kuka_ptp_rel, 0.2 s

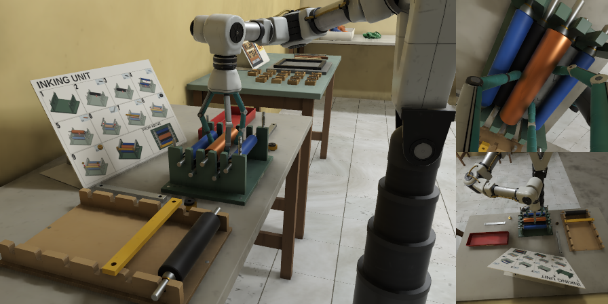R joints 67 43 -74 109 -109 94 67, 450 -111 89, 3 0 -100, -100 7 -3, 70, tips 0 -28 202, 40 24 200, -43 24 200. Torso joints 372. Camera 179 836 457, 24 -90 -37, -97 -26 0

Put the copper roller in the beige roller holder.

PTP_REL {A1 0.17, A2 0.13, A3 0.15, A4 0.24, A5 0.22, A6 0.22, A7 0.07}
GRIP(55.5)
